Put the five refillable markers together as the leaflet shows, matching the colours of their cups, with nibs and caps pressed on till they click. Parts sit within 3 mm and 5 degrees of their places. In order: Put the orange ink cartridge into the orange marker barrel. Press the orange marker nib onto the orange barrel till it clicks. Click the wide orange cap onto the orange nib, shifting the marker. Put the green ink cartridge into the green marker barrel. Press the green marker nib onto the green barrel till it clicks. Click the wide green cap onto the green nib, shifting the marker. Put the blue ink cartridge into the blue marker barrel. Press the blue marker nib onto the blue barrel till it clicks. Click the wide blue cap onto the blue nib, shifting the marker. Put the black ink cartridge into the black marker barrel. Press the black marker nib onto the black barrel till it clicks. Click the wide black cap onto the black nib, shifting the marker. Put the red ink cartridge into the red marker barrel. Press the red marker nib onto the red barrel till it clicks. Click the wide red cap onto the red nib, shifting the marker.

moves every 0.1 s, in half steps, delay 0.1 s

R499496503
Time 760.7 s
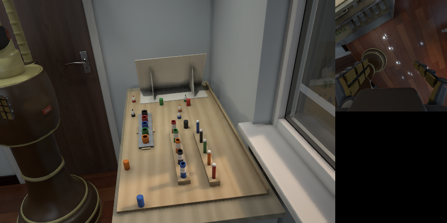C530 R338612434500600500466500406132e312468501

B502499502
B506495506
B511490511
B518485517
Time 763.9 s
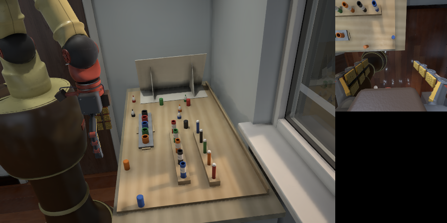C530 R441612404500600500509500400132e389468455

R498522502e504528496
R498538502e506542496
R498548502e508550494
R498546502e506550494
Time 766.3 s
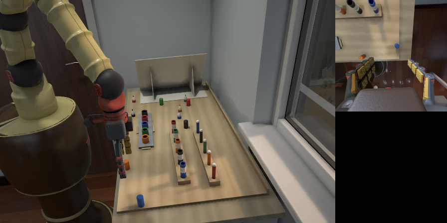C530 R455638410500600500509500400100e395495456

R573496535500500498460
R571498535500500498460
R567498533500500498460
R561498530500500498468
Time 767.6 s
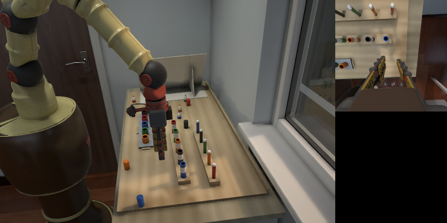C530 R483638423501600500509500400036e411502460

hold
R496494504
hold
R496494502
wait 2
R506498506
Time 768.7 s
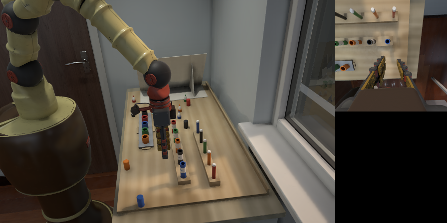C530 R487639425500600500509500400036e413503461

R563514530
R571516535500498500500
R575516535
R575516535
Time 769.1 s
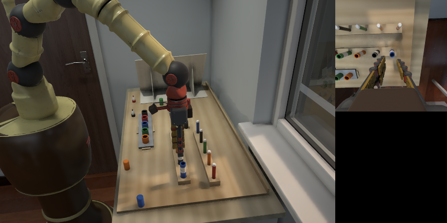C530 R501642431500600500510500400036e422510462

R575514537
R571514535
R567512533
R555510528
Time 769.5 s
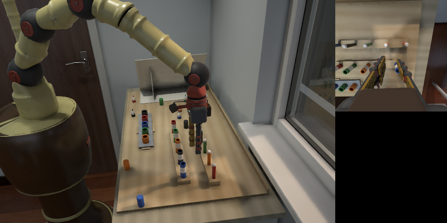C530 R517646438499600500510500400036e432519465

R545508524
R531504517
R518502513
R508498506
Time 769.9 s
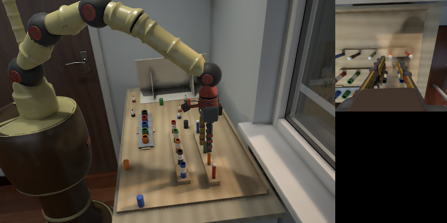C530 R526649443500600500510500400036e439526467

hold
hold
hold
R498502502
R500510502
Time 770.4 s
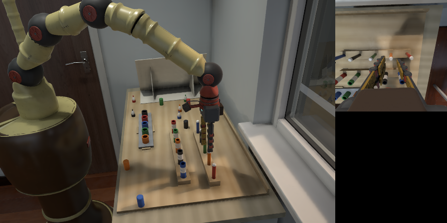C530 R527649443500600500510500400036e439527467

R502524502
R502532502502502498500
R500528502
R500516502
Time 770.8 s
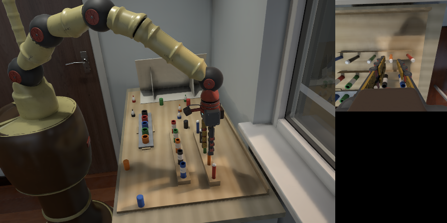C530 R528654443500600501509500400036e441530466

R498504502
hold
hold
hold
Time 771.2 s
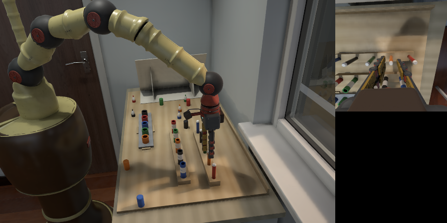C530 R528656443501600501509501400036e442531466

R498498502498500500472
R496498502
R496498502
hold
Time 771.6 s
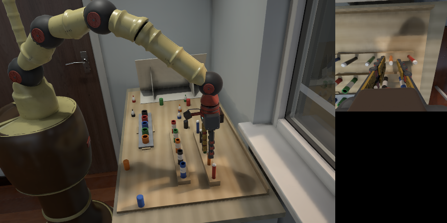C530 R528657443501600500509500400036e442531466

hold
hold
hold
hold
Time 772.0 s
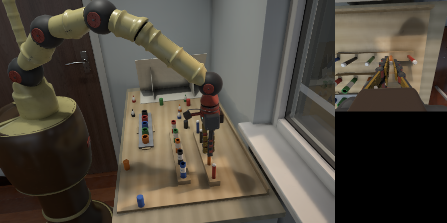C530 R528657443501600500509500400012e442531466

hold
R498496502500500500495
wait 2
R496488502
R496478502
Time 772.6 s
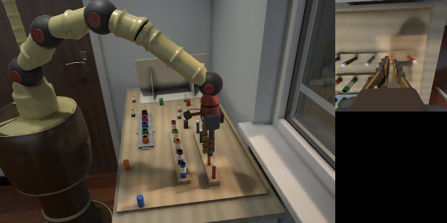C530 R528657443501600500509500400012e442532466

R498464502
R498452502
R498436502
R494428506
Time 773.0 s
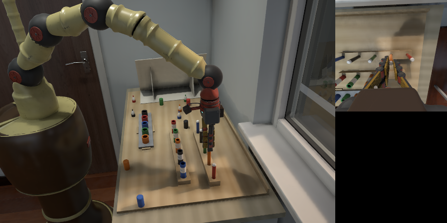C530 R528649443501600500509500400012e440528467

R481424517
R463434531
R446452542
R436470548
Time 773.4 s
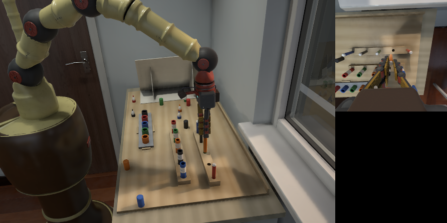C530 R523636447502600500509500400012e434518469

R432484551
R434486552
R436488552
R440490548
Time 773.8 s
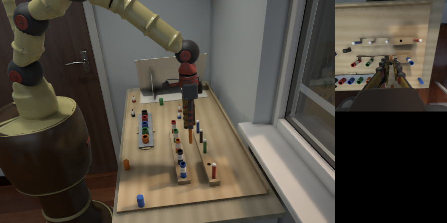C530 R510633457501600500509500400012e424507475

R446496542
R457498532
R469502523
R481502515
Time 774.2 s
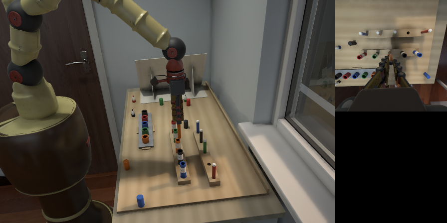C530 R499632465501600500509500400012e417501479

hold
R496496502
hold
hold
hold
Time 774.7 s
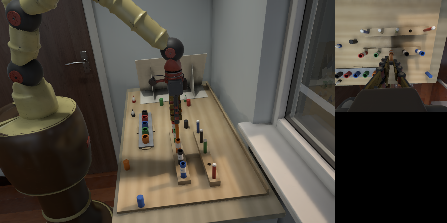C530 R498633467501600500509500400012e416500480

hold
hold
R498498498
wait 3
R498500500
R498504500
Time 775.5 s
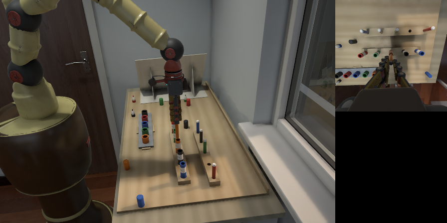C530 R498633466501600500509500400012e416500480

R498506500
R498508500
R498510500
R496510500
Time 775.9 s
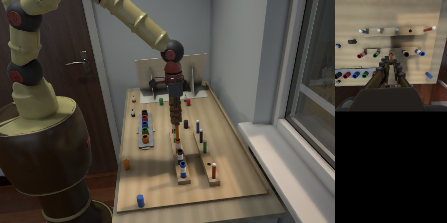C530 R498635466501600500509500400012e417501480

R498510500
R498512500
R498508502
hold
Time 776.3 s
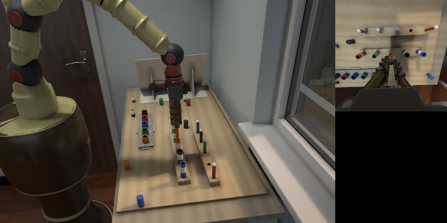C530 R498638466501600500509500400012e418502480

hold
R496496500
hold
R498502500
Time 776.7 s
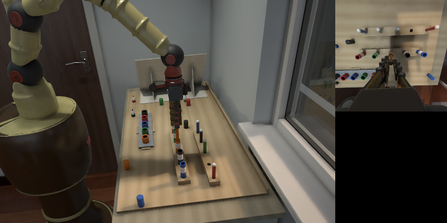C530 R498638466501600500509500400012e418503480

R498506500
R498514500
R498520500
R498528502
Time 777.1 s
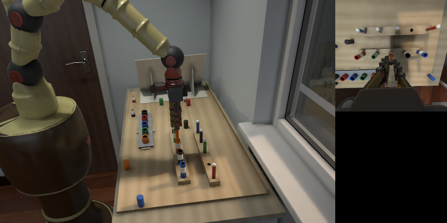C530 R498640466501600500509500400012e419504480

R498530502500500498500
R496532502
R496532502
R498528502
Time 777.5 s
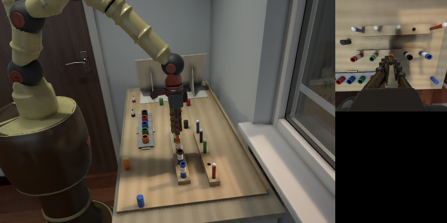C530 R498647466501600500509500400012e422507479

R498524500
R498516500
R498510500
R498502500
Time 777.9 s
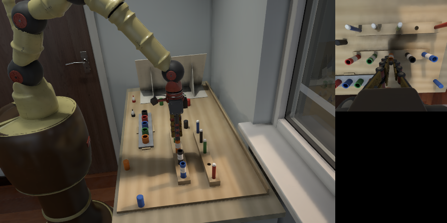C530 R498653466501600500509500400012e424510479

hold
hold
R498496502
hold
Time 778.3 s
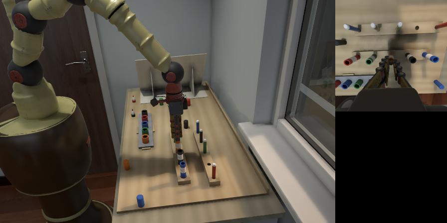C530 R498654466501600500509500400012e425510479

hold
R498496500500500500524
hold
hold
hold
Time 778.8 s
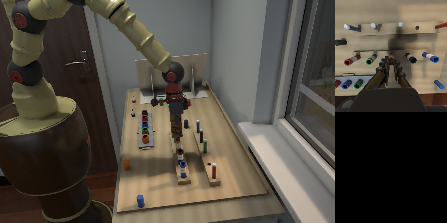C530 R498654467501600500509500400012e425510479

hold
hold
hold
hold
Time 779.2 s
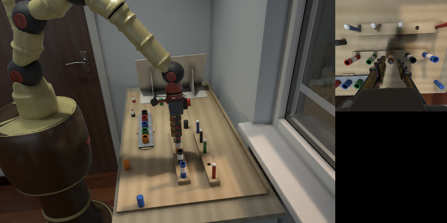C530 R498654467501600500509500400036e425510479

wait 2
R498488500
R498478502
R498462504
R498454510
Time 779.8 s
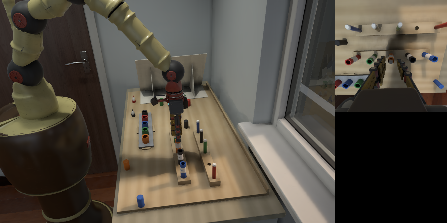C530 R498652467501600500509500400036e424509479

R501458534
R502470560
R503486582
R507494590
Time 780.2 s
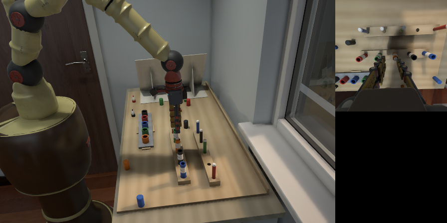C530 R498645473501600500509500400036e421505483

R507500592
R505500590
R505500590
R505500590
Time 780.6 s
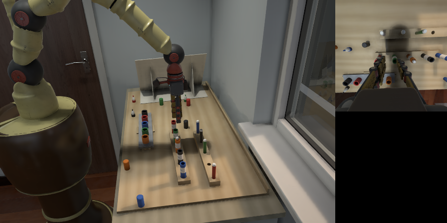C530 R500645492501600500509499400036e421505492

R505500590
R503500588
R503500588
R503500588
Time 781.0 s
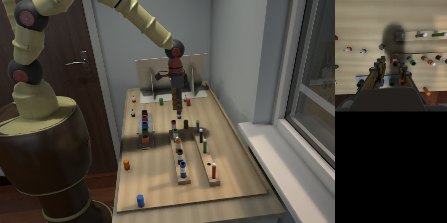C530 R501645511501600499509499400036e423507501

R503500590
R503500588
R505502588
R505508586
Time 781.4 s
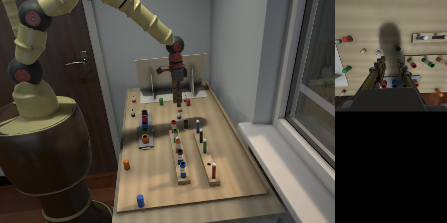C530 R502646531501600499509499400036e424509510

R503520582
R503532578
R501540572
R500542564
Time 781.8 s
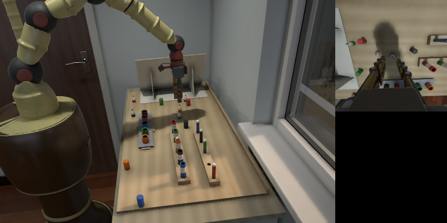C530 R503651549501600499509499400036e427515520

R498536552
R497528540
R497518528
R499510518
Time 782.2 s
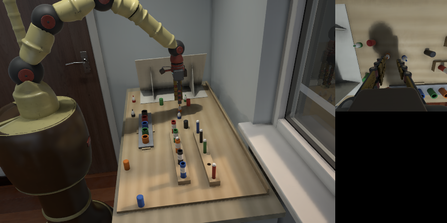C530 R504659561501600499509499400036e430522527

R500502508
R498500500
hold
hold
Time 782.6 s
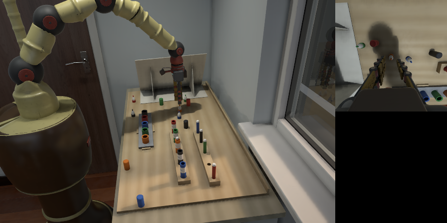C530 R504661563501600500509500400036e430524529

hold
hold
hold
R498496496
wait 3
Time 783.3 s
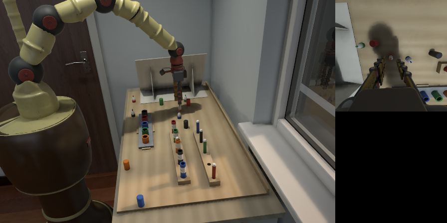C530 R504661563501600500509500400036e430524529

R500502498
R500508498
R498518498
R498524498
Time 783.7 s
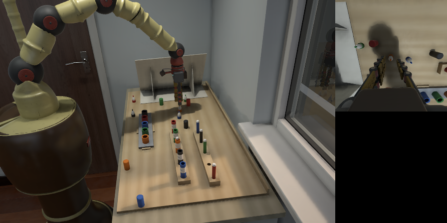C530 R504663563501600500509500400036e431525529

R498532498
R500534498
R500534498
R500528498
